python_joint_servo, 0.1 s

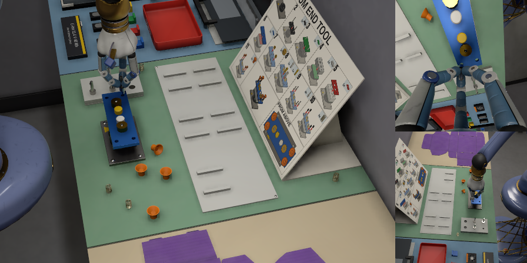R joints 24 20 51 116 -21 53 -90, 423 126 125, 0 -2 -100, -62 78 -1, 4, tips 0 -10 146, 8 5 147, -9 5 146. Torso joints 538. Base. Camera 231 -1067 1092, 22 69 -69, 95 -30 0
arm.servo_j([0.420, 0.356, 0.898, 2.030, -0.369, 0.929, -1.562])
arm.gripper.move(0.004)
arm.move_thumb(0.000, -0.010, 0.146)
arm.move_index(0.008, 0.005, 0.147)
arm.move_middle(-0.009, 0.005, 0.146)
torso.move(0.538)
base.move(0.000, 0.000, 0.000)

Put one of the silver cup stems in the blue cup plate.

arm.servo_j([0.412, 0.361, 0.892, 2.035, -0.380, 0.920, -1.553])
arm.gripper.move(0.000)
arm.move_thumb(0.000, -0.006, 0.144)
arm.move_index(0.003, 0.002, 0.144)
arm.move_middle(-0.004, 0.003, 0.144)
